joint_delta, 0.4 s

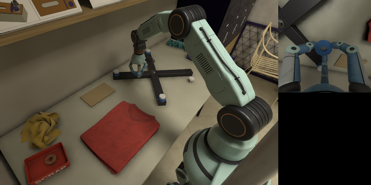R joints 17 49 74 2 54 -95, 586 -184 118, 0 1 -100, 24 97 0, 42, tips 0 -33 146, 24 14 145, -23 14 145. Torso joints 321. Base. Camera 65 472 761, 44 -57 -70, -77 -64 4

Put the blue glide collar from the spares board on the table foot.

R590486533506481363485t500511497i488493495m513493495 B500500500
